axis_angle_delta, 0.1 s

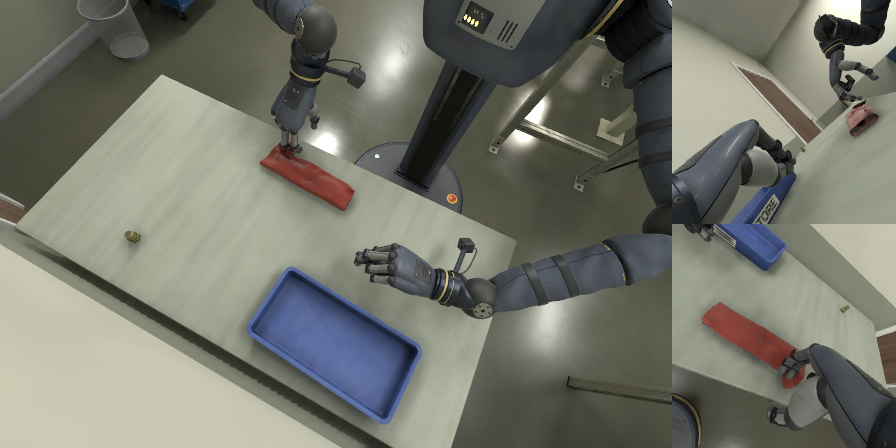R 402 -231 927, -20 2 -98, 98 -7 -20, 48, tips 15 15 125, 24 78 126, 6 78 125, -10 40 66, -21 39 60. L 578 27 931, 30 -77 -56, -4 57 -82, 0, tips 15 -43 125, 24 -50 125, 6 -49 125, -10 -41 62, -22 -40 56. Camera 756 48 1536, -33 -16 -93, -54 84 5

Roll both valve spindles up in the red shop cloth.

right position: -0.1 -1.6 -0.9; rotation: -0.02 -0.61 0.79 4.4; gripper: 4.8; thumb: 0.0 0.0 0.0; index: 0.0 -0.1 -0.1; middle: 0.0 0.0 0.0; ring: 0.0 0.0 0.0; little: 0.0 0.0 0.0
left position: 0.0 0.0 0.0; thumb: 0.0 -0.6 -0.2; index: -0.1 0.2 -0.1; middle: 0.0 0.2 -0.1; ring: 0.0 0.0 0.0; little: 0.0 0.0 0.0
